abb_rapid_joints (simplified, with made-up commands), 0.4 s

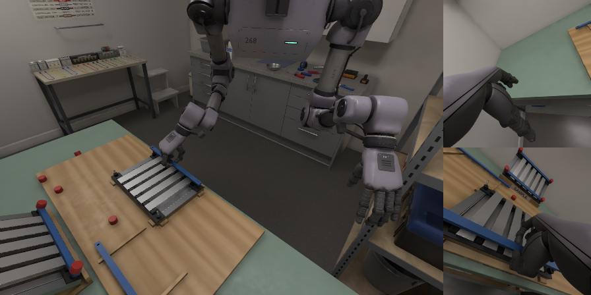R joints -43 -4 118 -37 -48 53, 222 -324 60, 2 -6 -100, 77 -63 5, 4, tips 16 32 108, 22 58 110, 5 45 63, -12 43 56, -28 40 51. L joints -5 -4 131 -3 -89 -2, 410 260 214, 0 0 -100, -100 0 0, 96, tips 15 12 123, 26 -105 124, 5 -106 125, -16 -106 122, -40 -102 103. Torso joints 655. Base. Camera 825 -12 634, -79 -15 -60, -20 98 2
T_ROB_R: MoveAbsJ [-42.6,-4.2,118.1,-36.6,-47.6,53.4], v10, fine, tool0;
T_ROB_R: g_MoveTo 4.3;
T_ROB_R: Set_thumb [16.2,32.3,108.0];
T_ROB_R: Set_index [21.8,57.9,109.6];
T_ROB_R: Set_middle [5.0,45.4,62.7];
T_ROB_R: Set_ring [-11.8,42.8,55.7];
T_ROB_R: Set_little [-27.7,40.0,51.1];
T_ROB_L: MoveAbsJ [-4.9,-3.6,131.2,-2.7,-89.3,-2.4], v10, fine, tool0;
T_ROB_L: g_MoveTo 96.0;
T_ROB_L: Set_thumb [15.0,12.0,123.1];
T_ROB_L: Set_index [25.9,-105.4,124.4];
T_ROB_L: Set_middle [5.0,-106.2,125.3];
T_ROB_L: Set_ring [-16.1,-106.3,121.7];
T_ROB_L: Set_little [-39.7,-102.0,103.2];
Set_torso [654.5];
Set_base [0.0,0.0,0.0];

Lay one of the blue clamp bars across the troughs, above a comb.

T_ROB_R: MoveAbsJ [-42.3,-3.7,116.8,-37.1,-46.9,54.4], v20, fine, tool0;
T_ROB_R: g_MoveTo 0.3;
T_ROB_R: Set_thumb [17.2,39.3,105.0];
T_ROB_R: Set_index [20.9,50.5,105.6];
T_ROB_R: Set_middle [5.0,45.5,62.8];
T_ROB_R: Set_ring [-11.7,42.8,55.7];
T_ROB_R: Set_little [-27.5,40.1,51.1];
T_ROB_L: MoveAbsJ [-4.9,-3.7,131.2,-2.7,-89.2,-2.4], v10, fine, tool0;
T_ROB_L: Set_thumb [15.0,11.9,123.1];
